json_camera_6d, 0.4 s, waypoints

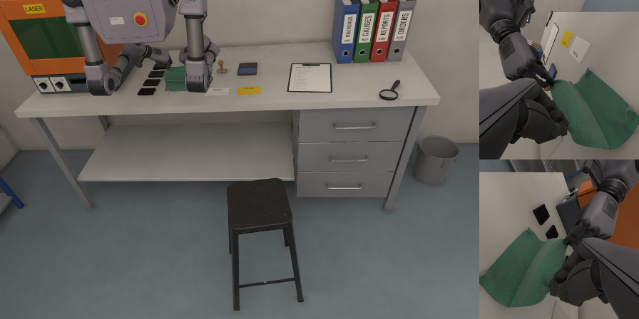R -266 -505 1747, 12 25 96, -99 -6 14, 0, tips 15 40 124, 20 48 125, 5 46 124, -12 43 56, -28 40 51. L -391 -503 1763, 12 24 96, -99 9 10, 0, tips 13 -42 125, 21 -50 126, 5 -44 124, -12 -43 56, -28 -40 51. Base. Camera 1773, -9 -74 -67
{"right": {"position": [-0.266, -0.505, 1.747], "rotation": [-0.095, 0.967, -0.237, -0.988, -0.063, 0.141], "gripper": 0.000, "thumb": [0.015, 0.040, 0.124], "index": [0.020, 0.048, 0.125], "middle": [0.005, 0.046, 0.124], "ring": [-0.012, 0.043, 0.056], "little": [-0.028, 0.040, 0.051]}, "left": {"position": [-0.391, -0.503, 1.763], "rotation": [0.059, 0.966, -0.252, -0.991, 0.087, 0.100], "gripper": 0.000, "thumb": [0.013, -0.042, 0.125], "index": [0.021, -0.050, 0.126], "middle": [0.005, -0.044, 0.124], "ring": [-0.012, -0.043, 0.056], "little": [-0.028, -0.040, 0.051]}, "base": [0.000, 0.000, 0.000]}

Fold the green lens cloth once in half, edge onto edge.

{"right": {"position": [-0.267, -0.585, 1.746], "rotation": [-0.162, 0.853, -0.496, -0.980, -0.081, 0.182], "gripper": 0.000, "thumb": [0.020, 0.075, 0.106], "index": [0.019, 0.030, 0.117], "middle": [0.005, 0.032, 0.115], "ring": [-0.012, 0.042, 0.056], "little": [-0.027, 0.039, 0.052]}, "left": {"position": [-0.393, -0.583, 1.762], "rotation": [0.061, 0.853, -0.518, -0.992, 0.108, 0.062], "gripper": 0.000, "thumb": [0.020, -0.077, 0.106], "index": [0.019, -0.029, 0.116], "middle": [0.005, -0.031, 0.115], "ring": [-0.012, -0.043, 0.056], "little": [-0.027, -0.040, 0.051]}, "base": [0.000, 0.000, 0.000]}
